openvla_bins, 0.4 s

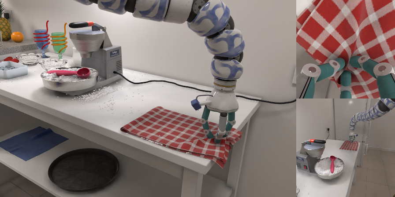R 201 111 801, -3 93 36, 6 -35 93, 13, tips 0 -10 147, 14 8 148, -15 9 147. Camera 406, 3 -93 -36

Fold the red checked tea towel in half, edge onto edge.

128 128 128 128 128 128 0 128 128 126 126 128 126 132 126 126
